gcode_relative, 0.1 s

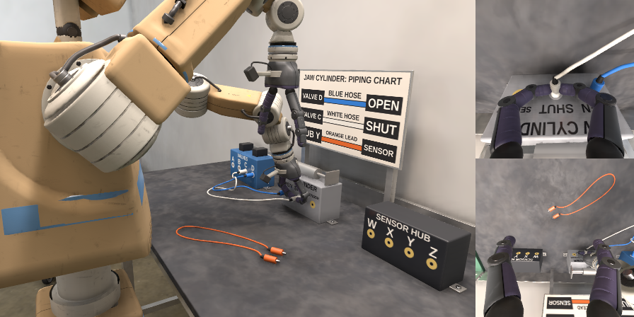R 404 -68 290, 0 0 -100, 0 100 0, 126, tips 0 -74 146, 0 74 147. L 596 106 41, 36 2 -93, -3 100 0, 8, tips 0 14 129, 0 -11 129. Base. Camera -28 -675 426, 46 85 -25, 88 -48 1

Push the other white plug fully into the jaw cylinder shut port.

T1 G91 G1 X0.7 Y-0.2 Z-0.1
T2 G91 G1 X-1.8 Y0.0 Z-0.3 A0.0 B0.0 C0.0 S0.0
